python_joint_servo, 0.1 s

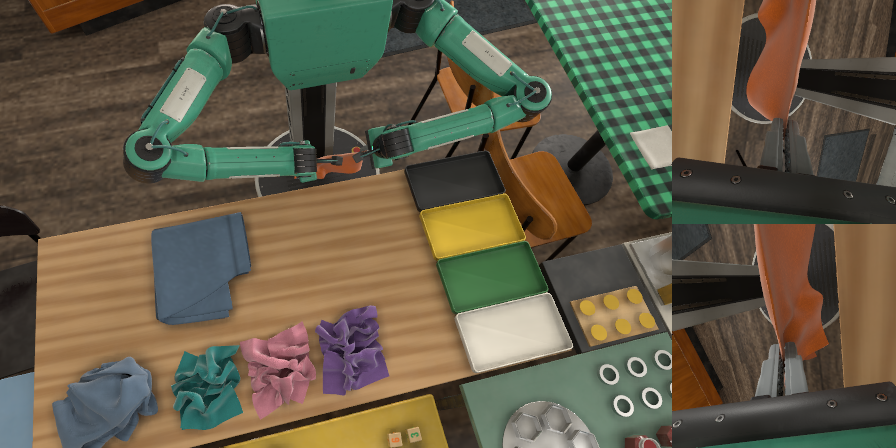R joints 92 38 -115 127 -71 64 -9, 307 -105 102, -49 14 -86, 87 0 -50, 4. L joints 77 39 -95 126 -76 75 -4, 320 74 119, -49 -21 -85, -87 0 50, 4. Torso joints 649. Base. Camera 1034 -239 1293, -39 13 -91, 25 97 3
right.servo_j([1.605, 0.659, -2.009, 2.225, -1.241, 1.118, -0.159])
right.gripper.move(0.004)
left.servo_j([1.342, 0.676, -1.662, 2.191, -1.318, 1.305, -0.078])
left.gripper.move(0.004)
torso.move(0.649)
base.move(0.000, 0.000, 0.000)

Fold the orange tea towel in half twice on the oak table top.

right.servo_j([1.560, 0.650, -2.034, 2.190, -1.257, 1.105, -0.187])
left.servo_j([1.298, 0.669, -1.688, 2.154, -1.340, 1.293, -0.111])
torso.move(0.650)
